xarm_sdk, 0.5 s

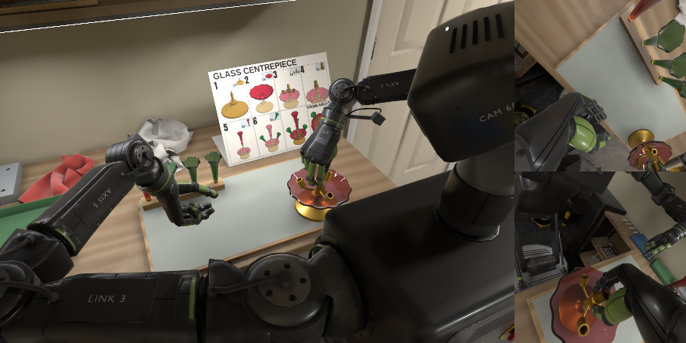R 430 -91 113, 0 0 -100, -52 85 0, 18, tips 12 28 124, 25 60 125, 5 62 125, -10 43 56, -22 42 50. L 420 208 154, 3 -91 -41, 1 -41 91, 22, tips 15 -28 124, 24 -65 125, 6 -66 125, -10 -41 66, -21 -39 59. Base. Camera -135 324 700, 71 -30 -63, -39 -92 0
right.set_servo_cartesian([430.2, -91.0, 113.2, -179.9, -0.4, -148.7])
right.set_gripper_position(162)
right.move_thumb(12.0, 27.9, 123.8)
right.move_index(24.5, 60.5, 124.9)
right.move_middle(5.3, 61.9, 124.9)
right.move_ring(-9.7, 43.3, 55.5)
right.move_little(-22.0, 41.7, 50.5)
left.set_servo_cartesian([419.9, 207.7, 154.4, 114.0, 0.1, 1.7])
left.set_gripper_position(193)
left.move_thumb(15.2, -28.4, 123.9)
left.move_index(23.5, -64.9, 125.1)
left.move_middle(6.1, -65.7, 125.0)
left.move_ring(-9.8, -40.6, 66.3)
left.move_little(-21.1, -39.5, 59.2)
base.move(0.0, 0.0, 0.0)

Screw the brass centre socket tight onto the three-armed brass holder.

right.set_servo_cartesian([430.7, -91.0, 114.0, -180.3, -0.2, -170.6])
right.set_gripper_position(30)
right.move_thumb(22.1, 49.3, 116.7)
right.move_index(21.6, 52.6, 122.0)
right.move_middle(5.2, 51.4, 120.3)
right.move_ring(-9.9, 42.7, 55.6)
right.move_little(-21.6, 41.7, 50.4)
left.set_servo_cartesian([419.6, 207.9, 154.7, 113.9, 0.1, 1.8])
left.set_gripper_position(197)
left.move_thumb(14.8, -27.6, 123.6)
left.move_index(23.6, -64.4, 125.5)
left.move_middle(6.1, -65.6, 125.0)
left.move_ring(-9.9, -40.6, 66.5)
left.move_little(-21.7, -39.5, 58.5)
base.move(0.0, 0.1, 0.0)
